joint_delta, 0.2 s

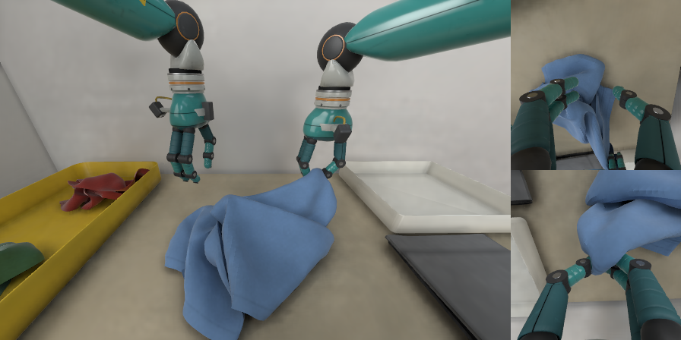R joints 87 41 -80 72 91 -79 -42, 549 -139 102, 0 0 -100, -1 100 0, 0, tips 0 -5 146, 12 11 147, -12 11 147. L joints 100 40 -97 72 -75 71 33, 546 117 127, 0 0 -100, 96 -28 0, 49, tips 0 34 146, 12 -33 146, -12 -33 146. Torso joints 483. Base. Head 0 26. Camera 200 0 290, 90 0 -44, 0 -100 0

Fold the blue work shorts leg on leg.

R496500500498498503497500t500529481i500476488m500475487 L495496496500493489517501t500500500i500500500m500500500
